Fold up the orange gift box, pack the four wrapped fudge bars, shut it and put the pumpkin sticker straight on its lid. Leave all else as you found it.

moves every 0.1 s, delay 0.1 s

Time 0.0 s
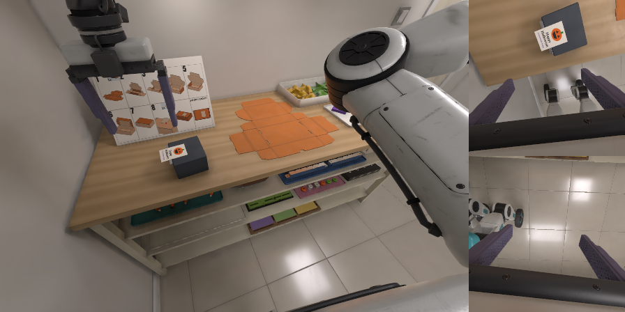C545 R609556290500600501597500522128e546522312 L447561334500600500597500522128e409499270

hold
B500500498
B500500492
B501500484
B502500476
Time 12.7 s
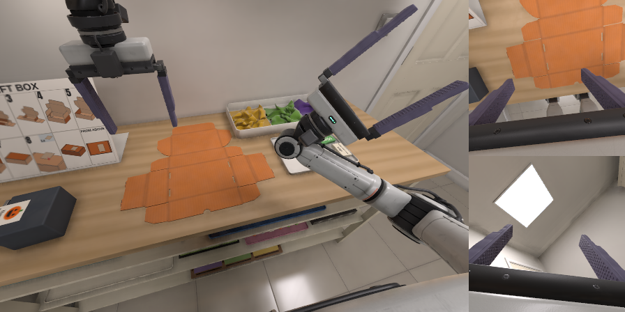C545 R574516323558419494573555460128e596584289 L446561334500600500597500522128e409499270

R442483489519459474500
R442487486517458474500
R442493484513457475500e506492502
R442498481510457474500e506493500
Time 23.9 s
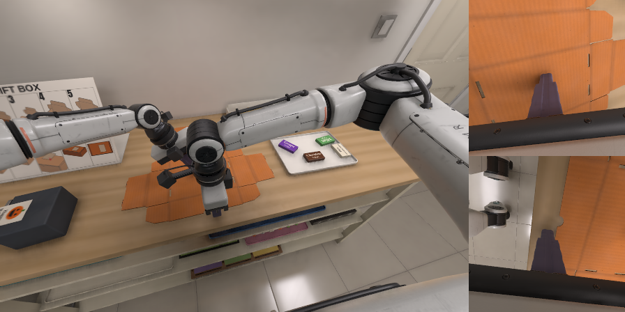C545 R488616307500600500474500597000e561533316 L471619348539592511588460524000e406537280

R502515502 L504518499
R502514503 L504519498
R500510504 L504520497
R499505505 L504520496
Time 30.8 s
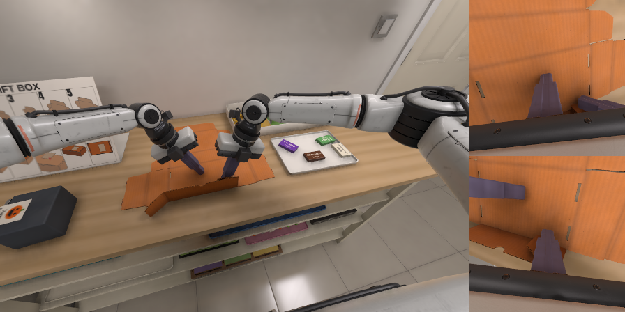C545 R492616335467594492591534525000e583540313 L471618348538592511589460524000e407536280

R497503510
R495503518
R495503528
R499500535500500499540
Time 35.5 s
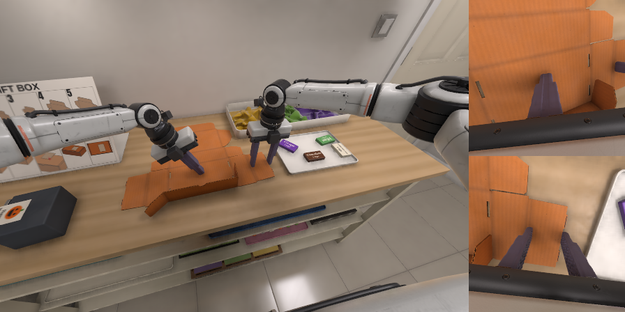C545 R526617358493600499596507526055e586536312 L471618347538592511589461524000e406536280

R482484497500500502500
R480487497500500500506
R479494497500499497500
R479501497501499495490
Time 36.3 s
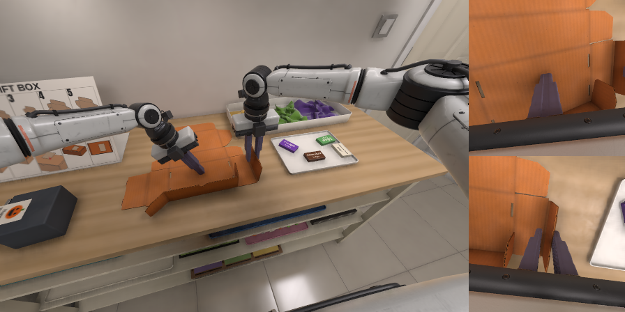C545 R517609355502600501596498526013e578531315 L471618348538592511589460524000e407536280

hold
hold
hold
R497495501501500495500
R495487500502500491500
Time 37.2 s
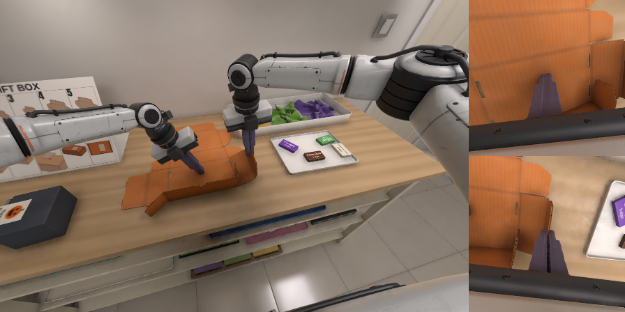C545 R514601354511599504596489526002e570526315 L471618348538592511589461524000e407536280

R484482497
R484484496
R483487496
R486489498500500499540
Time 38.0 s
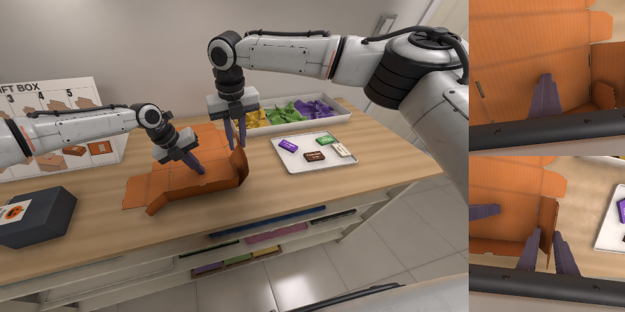C545 R505591352508600503596491526036e565522315 L472619348538592511589460523000e407536281

R517510528497500510500
R511509541497500510500e500511502
R501511543498500506500e479511504
R492513541e460512504
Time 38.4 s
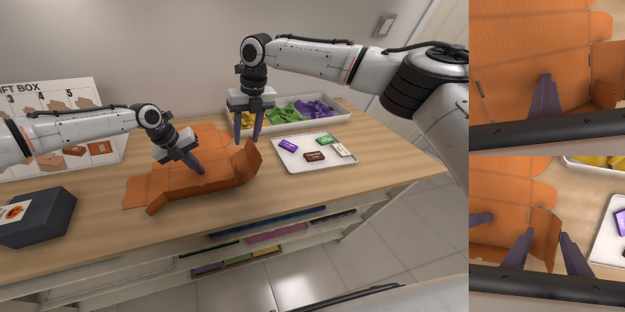C545 R512594363493600499596507526052e572527315 L471618348538592511589460523000e407536280

R488518532e457512502
R489524519
R491532510
R492540505
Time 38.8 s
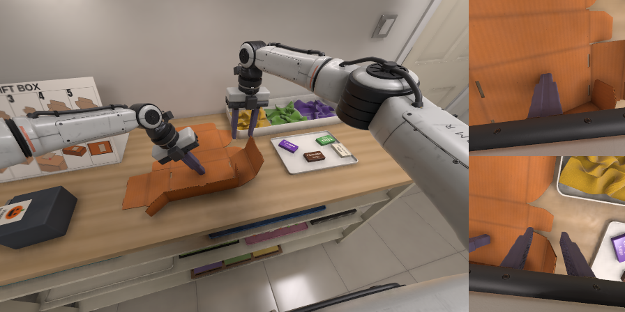C545 R508601376491600498596509526052e555533316 L472619348538592511589460524000e407536280

R493534502
R496517502
R499505502
hold
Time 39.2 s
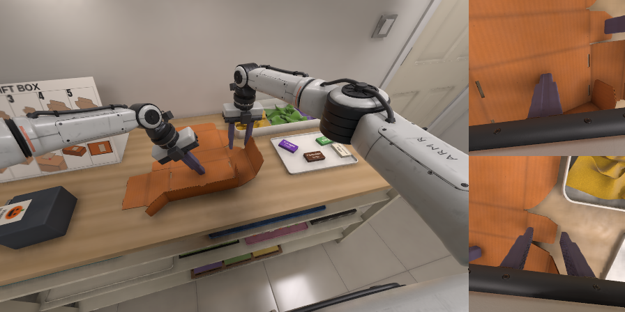C545 R505613376492600498596508526052e551540316 L472619348538592511589460524000e407536280

hold
R498511501
R497519500499501500500
R496518500
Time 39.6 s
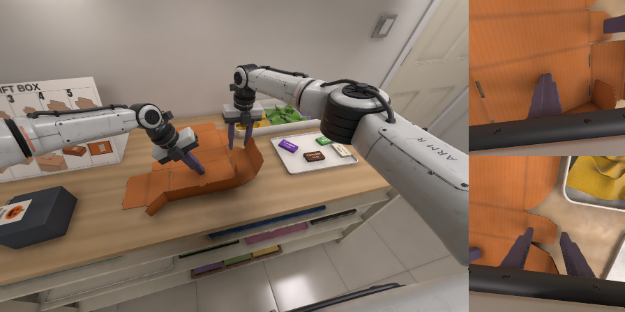C545 R505615376492600499596508526052e551541316 L472619348538592511589460524000e407536280

R496512501
R493508500
R490507500
R490506499
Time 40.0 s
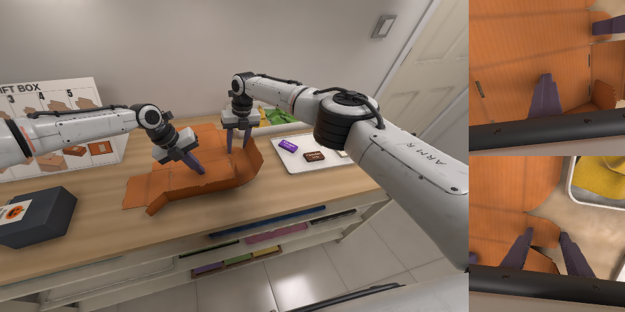C545 R504619376493600499597507525053e548543315 L471619348538592511589460524000e407537281

R491503499
R493499499
R492495499
R490489499
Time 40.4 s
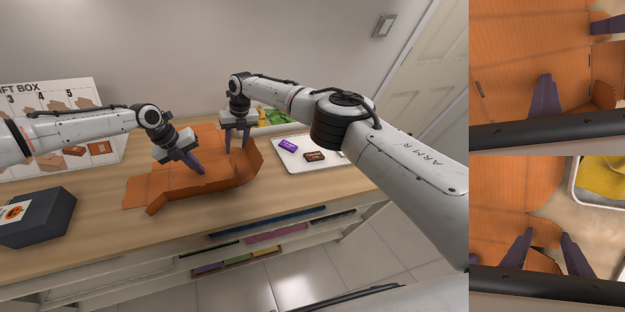C545 R503619375494600499597506525054e547543315 L471619348538592511589460524000e406536280

R488486498
R485485497500500504500
R482485497500500505500e507488501
R478487496500499507500
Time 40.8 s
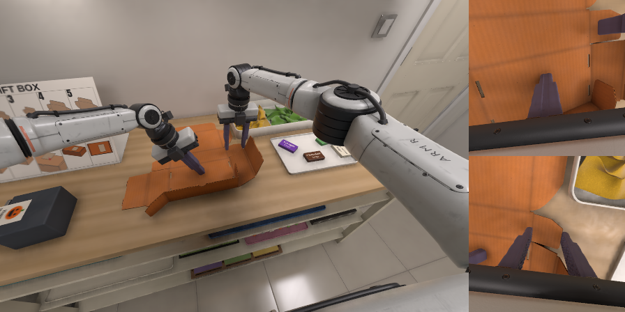C545 R501612375493600500597507524055e549539315 L471619348538592511589460524000e406536280

R474489495500499508500
R471493494499499510507
R469499493499499512500
R470507493498499514500
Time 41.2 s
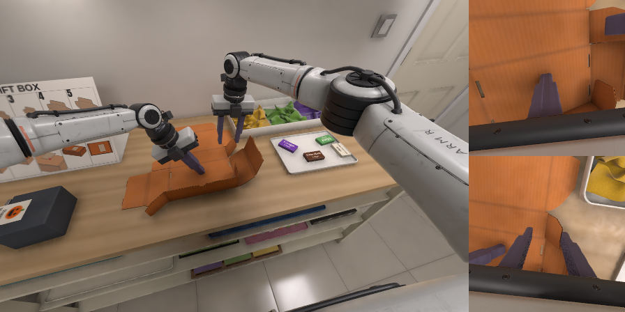C545 R494604374486599501596513525054e550535316 L471618348538592512589460524000e406536281

R473514494496499516500
R478522495495499516500
R485526497495499516500
R487520500496499516500 L502521497
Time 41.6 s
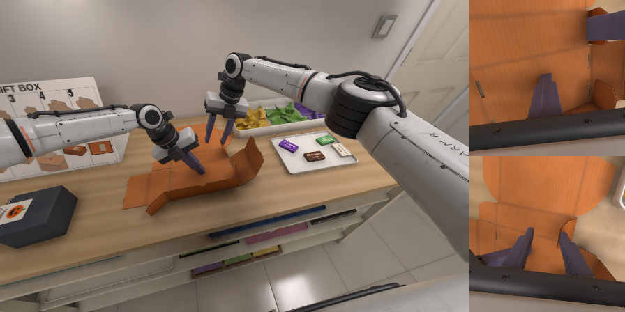C545 R483605370467594497591533525052e554539316 L472618348539591512588460523000e407536281

R491514500497500512500
R491516500498500507500 L502521497
R493515501
R496510501
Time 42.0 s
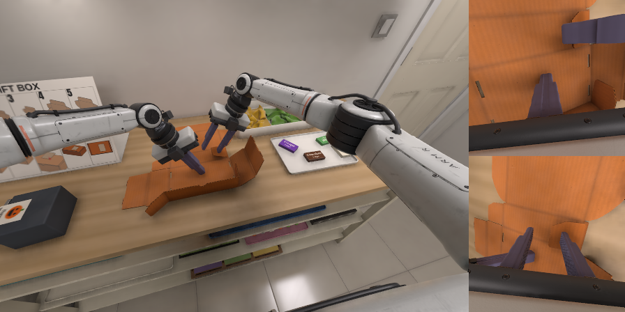C545 R478612369451587493583550524052e557547316 L472618348538592511589460524000e407536280

R499503501
R503492498500500497500e507489501
R508481493500500494460e513480502
R511484483499500493460e518482502
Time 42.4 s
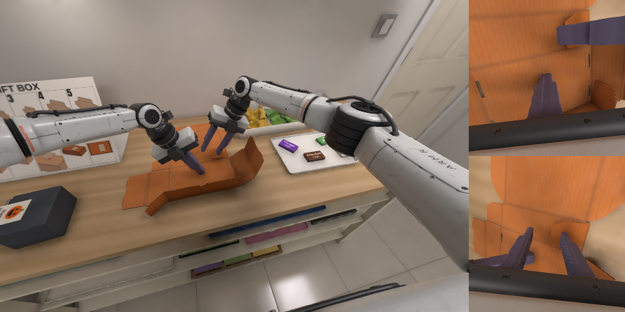C545 R478612368452587493584548524052e558546316 L472618347538592511589460524000e407536280

R509496473496500493460 L502520497
R499508473496500495500 L503515498
R488515477498500498460 L503508498499502501500
R484516481499500499473 L503497499
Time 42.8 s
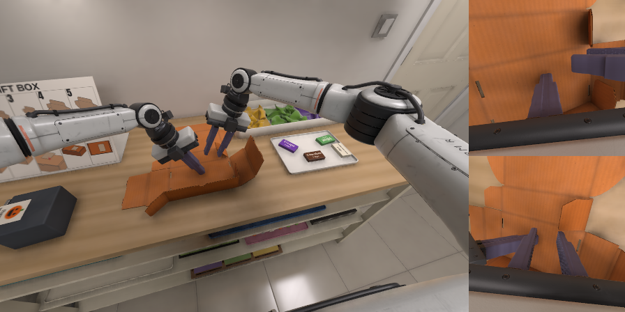C545 R481608357460591491589541523028e564541316 L472618347538592511589460524000e407536280

R486514484 L500485499499501501500
R489513488 L484467496500500504500
R492515491500499499500 L471452490501500506500e482464486
R493515493 L467456471502500510500
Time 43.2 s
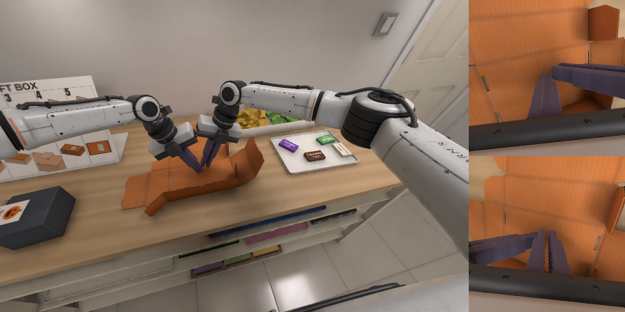C545 R475613350461592491589540522000e563543315 L469611345534593509590464523000e405531278

R495510497 L469470452503500513500
R496508498 L475484439504500513500
R497509498 L480497434504499512500e475472465
R498514498 L485507443504499511500
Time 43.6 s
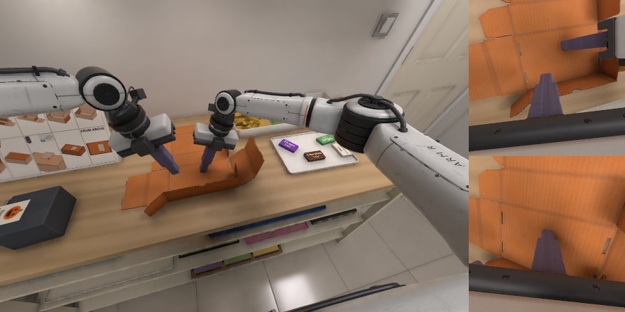C545 R472618348462592491589539523000e561546315 L456597327518597515595479522000e392515265

R499517497 L490515458503499509500
R500521496 L495534476500499505500
R500524495 L498547489498500502500
R500524495 L499534497
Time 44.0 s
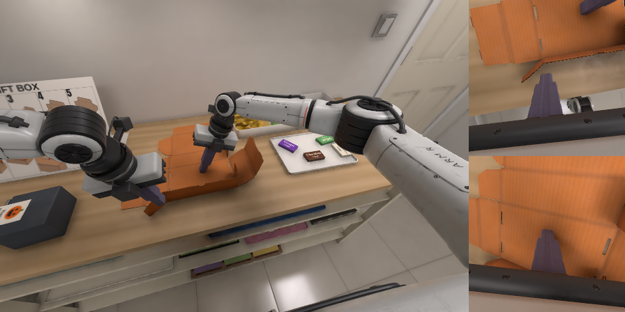C545 R472619349461592492589540523000e561546316 L451604308505598520597490523000e388511260

L499512501
L499502501500500500500
hold
hold
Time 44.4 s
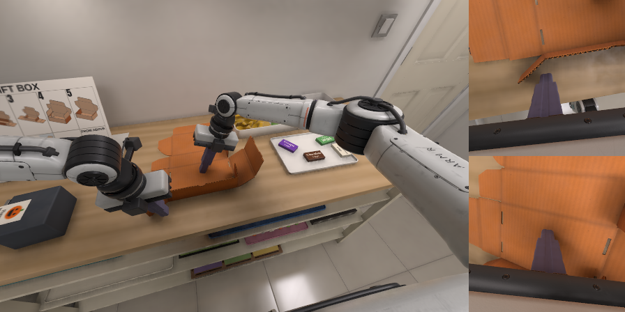C545 R472618349461592492589540523000e561547316 L452612306505598519597491523000e388515263

hold
hold
L498502503e501496500
L498502505e502497501
hold
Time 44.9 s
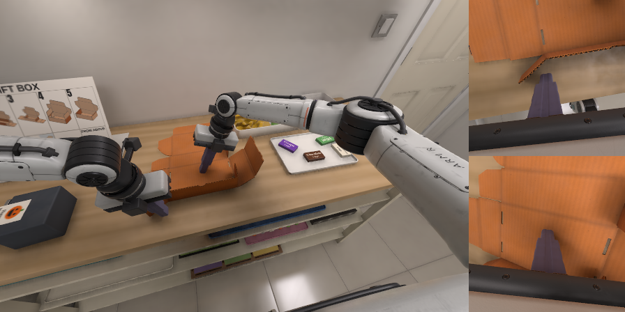C545 R472619349461592492589540523000e561547316 L451613306504598519597491523000e389515262

hold
L497501502
L483500504500499500500
L469500507
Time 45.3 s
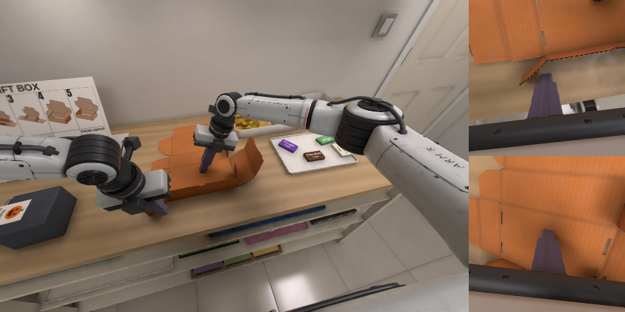C545 R472619349461592492589540523000e561547316 L450613307504598519597491523000e389515262

L468500517
L475500527499500498500
L487500534499501493500
L497501537499501488500e498514503
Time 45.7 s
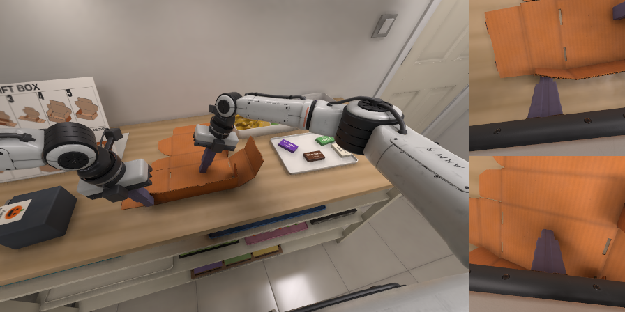C545 R472619349461592492589540523000e561547316 L438612315507598519596488524000e383517256

L507503534498501485500e502515508
L517504529496501485500
L523505520494501489500
L527506513494501492500
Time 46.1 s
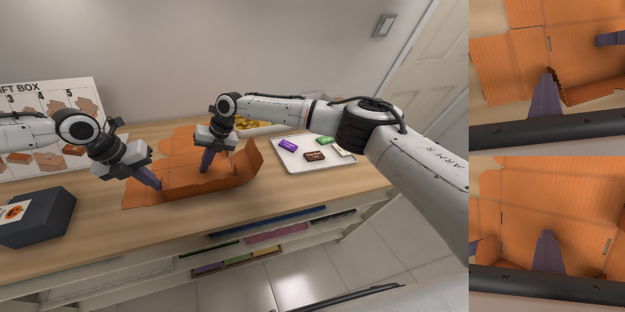C545 R472619349461592492589540523000e561547316 L443613328528595513592469523000e384524260

L527508505496500496500
L524509498
L520508494
L515507492e503495502
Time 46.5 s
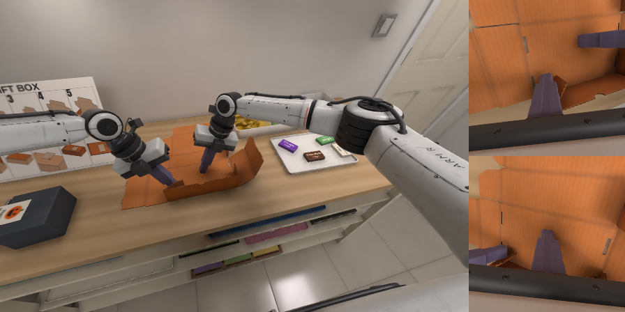C545 R472619349461592492589540523000e561547316 L455615329533594509591466524000e389528267

L508505495
L501503501
L498502510
L496501518
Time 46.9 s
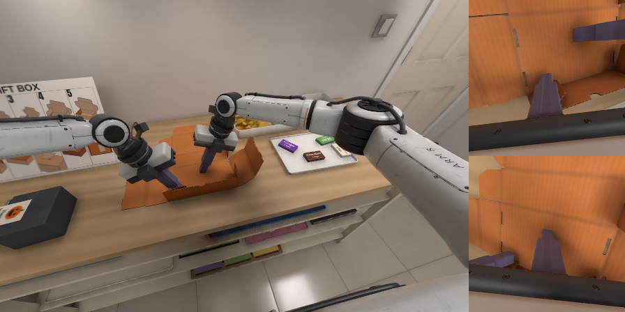C545 R472619349461592492589540523000e561547316 L458616327533594509591466524000e390527268

L491500526
L483499530500500500540
L470494525499500505540
L458490515498500509540e503489501
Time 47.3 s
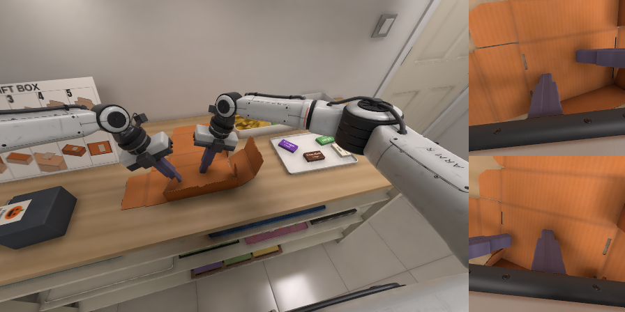C545 R472619349461592492589540523000e561547316 L452615338532594508591467525000e393530271

L451491501499500511540e493484491
L448495490500500511540e484486483
L450500485499500509536e482491481
L454504485497499507500e485496484
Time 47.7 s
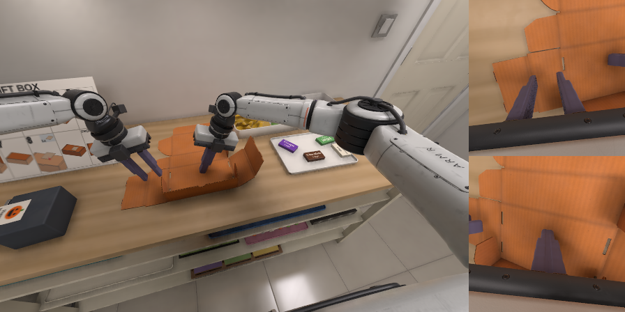C545 R472619349461592492589540523000e561547316 L431611336516598508595482525048e391524268

L458507483496499506500e487497485
L463508483496500505500
L477506490497500503500
L492504498
